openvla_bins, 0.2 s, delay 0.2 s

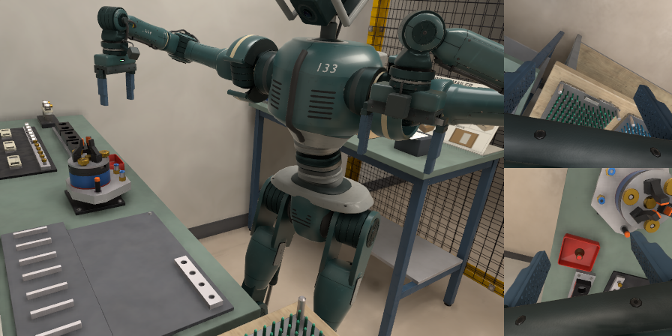R -376 -196 1141, -7 93 37, -45 31 -84, 90. L 249 -21 713, -7 92 38, 76 29 -58, 110. Base. Camera 536, 6 -92 -38

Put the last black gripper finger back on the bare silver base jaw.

128 128 128 128 128 128 208 128 128 128 128 128 128 255 128 128 128
